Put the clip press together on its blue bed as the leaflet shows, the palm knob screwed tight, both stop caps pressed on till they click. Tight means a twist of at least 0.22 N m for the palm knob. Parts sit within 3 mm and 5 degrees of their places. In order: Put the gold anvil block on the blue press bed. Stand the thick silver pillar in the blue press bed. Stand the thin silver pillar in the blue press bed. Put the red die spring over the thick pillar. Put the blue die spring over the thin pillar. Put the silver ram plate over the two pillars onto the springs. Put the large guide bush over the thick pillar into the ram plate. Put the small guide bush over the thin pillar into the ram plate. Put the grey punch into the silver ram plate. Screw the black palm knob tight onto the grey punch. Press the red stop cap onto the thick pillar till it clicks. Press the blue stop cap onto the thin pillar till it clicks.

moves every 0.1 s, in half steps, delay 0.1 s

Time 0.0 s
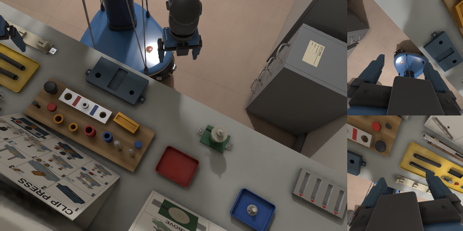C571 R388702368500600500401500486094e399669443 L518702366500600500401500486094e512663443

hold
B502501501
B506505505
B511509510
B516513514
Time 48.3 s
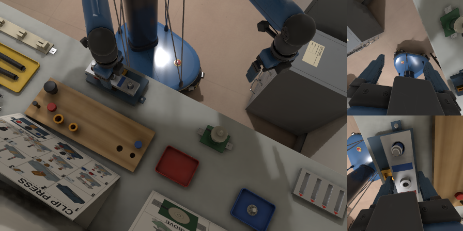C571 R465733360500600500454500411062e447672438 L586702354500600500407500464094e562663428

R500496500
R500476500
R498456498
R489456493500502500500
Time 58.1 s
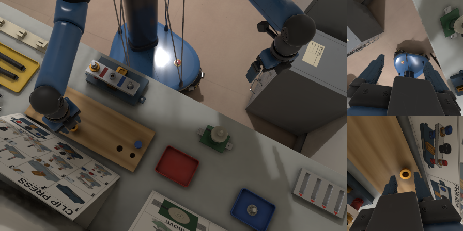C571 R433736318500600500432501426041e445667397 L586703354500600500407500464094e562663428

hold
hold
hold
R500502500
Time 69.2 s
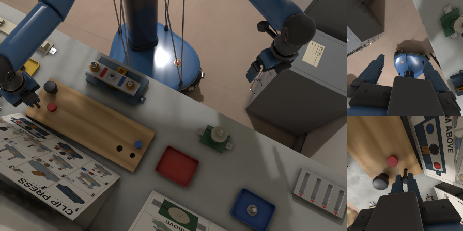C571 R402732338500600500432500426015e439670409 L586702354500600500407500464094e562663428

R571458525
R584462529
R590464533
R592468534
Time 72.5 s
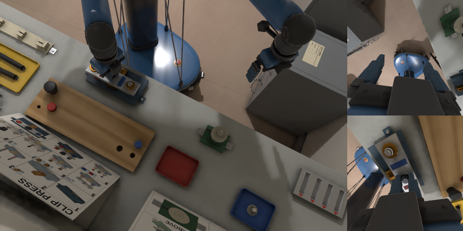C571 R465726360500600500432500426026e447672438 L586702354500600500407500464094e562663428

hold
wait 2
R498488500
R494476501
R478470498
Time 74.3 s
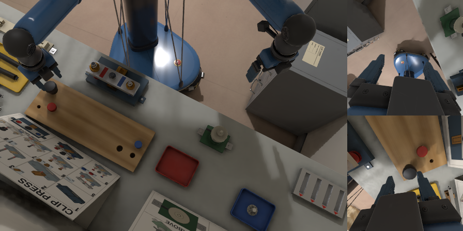C571 R413729354501600500432501427055e448673425 L586702354500600500407500464094e562663428

hold
R500500500
hold
R500502500
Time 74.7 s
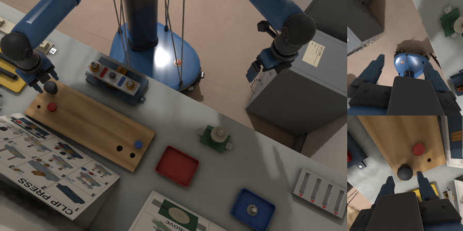C571 R411732353500600500432500427055e448673424 L586702354500600500407500464094e562663428

R502518498
R502532498500498500500
R500534500
R500530500500500500478
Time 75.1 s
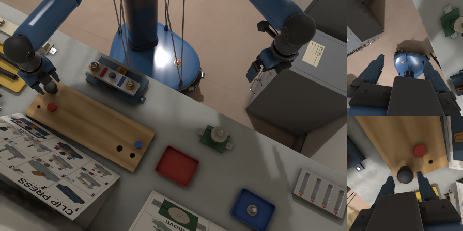C571 R411736353500600500432500427055e447673424 L586702354500600500407500464094e562663428

R500520500
R500508500
hold
hold
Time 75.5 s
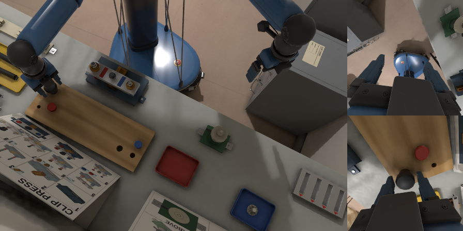C571 R411741353500600500432500426050e447673424 L586702354500600500407500464094e562663428

hold
R500500500
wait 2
R502486502
R504472502500496500500
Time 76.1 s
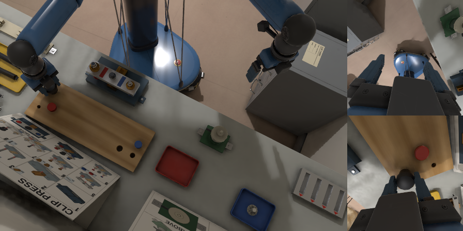C571 R411741353500600500432500427042e447673424 L586702354500600500407500464094e562663428

R518462502500488500500
R537456506500478500500
R559452510500464500500
R576450510500454500500
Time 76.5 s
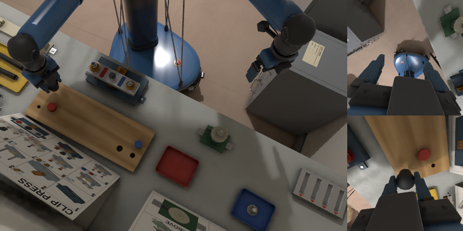C571 R415733354500600500439500421042e449673427 L586702354500600500407500464094e562663428

R584450511500450500500
R586450511500448498500
R586454511502448498500
R588462511502448498500
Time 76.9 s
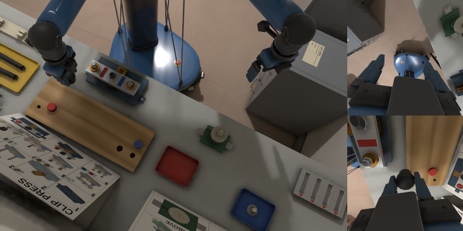C571 R435720356499600499478499403042e451673435 L586702354500600500407500464094e562663428

R588472511500448498500
R586482511500448498500
R582492511502450498500
R574500510502456498500
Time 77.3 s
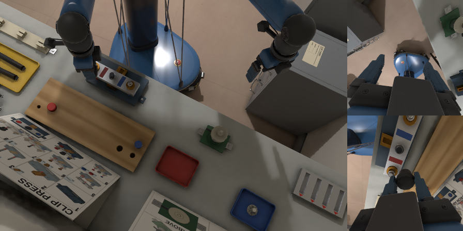C571 R452715359499600500512500401042e449672437 L586702354500600500407500464094e562663428

R553506506500468498500
R532508503500480498500
R516506500500490500500
hold
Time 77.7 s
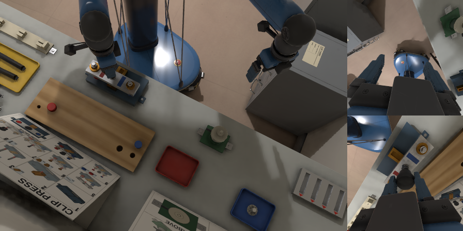C571 R465716360500600500538500408042e447672437 L586702354500600500407500464094e562663428

hold
hold
R500508500
R500518500
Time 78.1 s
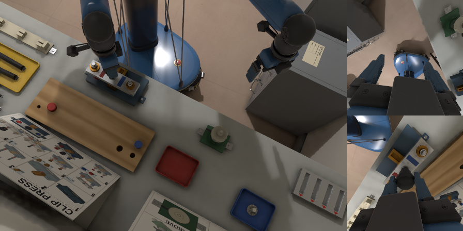C571 R465717360500600500538500408042e447672437 L586702354500600500407500464094e562663428

R498522500
R498522500
R500518502
R500514502
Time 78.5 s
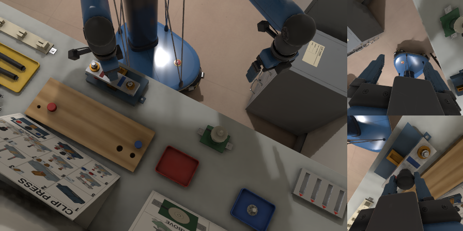C571 R465721360500600500538500408042e447672437 L586702354500600500407500464094e562663428

R500510500
R500506498
hold
R500502500
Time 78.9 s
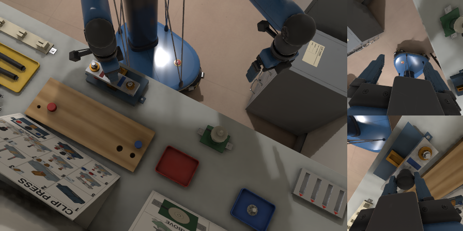C571 R465723360500600500538500408042e447672438 L586702354500600500407500464094e562663428

hold
hold
R500502498500544500500
R500502498500586500500
R500502500500600500500
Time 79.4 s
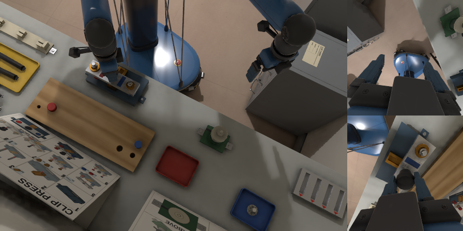C571 R465723360500600500507500400042e447672438 L586702354500600500407500464094e562663428

R500502500500600500500
R500502500500600500500
R500502500500602500500
R500502500500602500500
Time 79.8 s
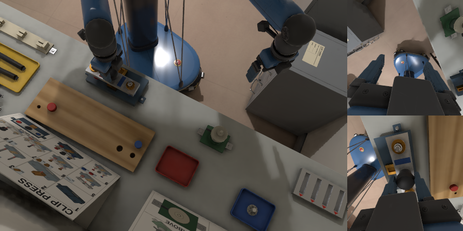C571 R465723360500600500436500423042e447672438 L586702354500600500407500464094e562663428

R500502500500600500500
R500502500500600500500
R500502500500602500500
R500502500500602500500
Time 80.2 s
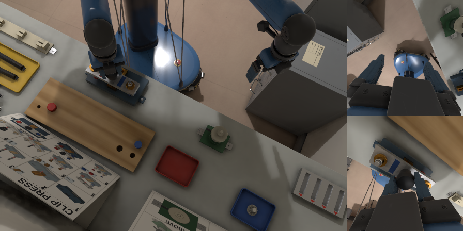C571 R465723360500600500402500480042e447672438 L586702354500600500407500464094e562663428

R500502502500600500500
R500502502500600500500
R500502500500602500500
R502502500500602500500
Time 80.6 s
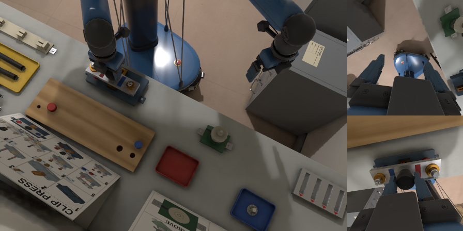C571 R465723360500600500416500554042e447672438 L586702354500600500407500464094e562663428

R502502500500600500500
R502502500500600500500
R500502500500600500500
R502502500500600500500
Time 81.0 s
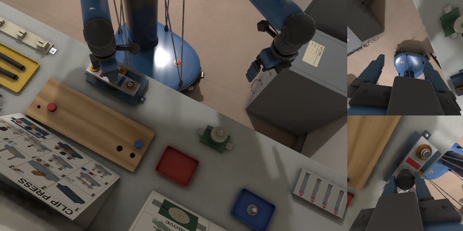C571 R465723360500600500477500597042e447672438 L586702354500600500407500464094e562663428

R502502500500602500500
R500502500500602500500
R500504500500600500500
R500504500500600500500
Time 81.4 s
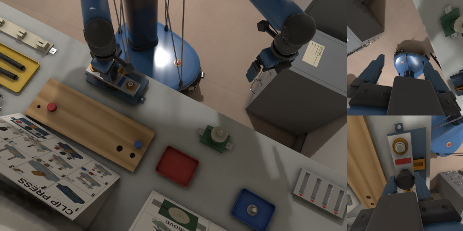C571 R465723360500600500552500586042e447672438 L586702354500600500407500464094e562663428

R500504500500594500515
R500504500500558500509
R500504498500520500500
hold
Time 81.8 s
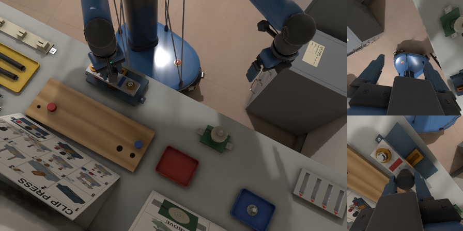C571 R465723360500600500589500546049e447672438 L586702354500600500407500464094e562663428

R500500500500492500500
R500498502500454500500
R500498502500414500500
R500498502500396500500
